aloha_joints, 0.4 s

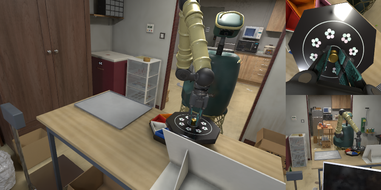R joints 156 6 17 118 -19 -41 26, 628 -116 129, 1 1 -100, -2 100 1, 25. Torso joints 530. Camera 1409 -195 565, -88 -23 -40, -29 95 9
[2.719, 0.108, 0.298, 2.060, -0.327, -0.718, 0.459, 0.22, 0.530]

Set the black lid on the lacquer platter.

[2.776, 0.214, 0.181, 2.134, -0.404, -0.717, 0.379, 0.00, 0.529]
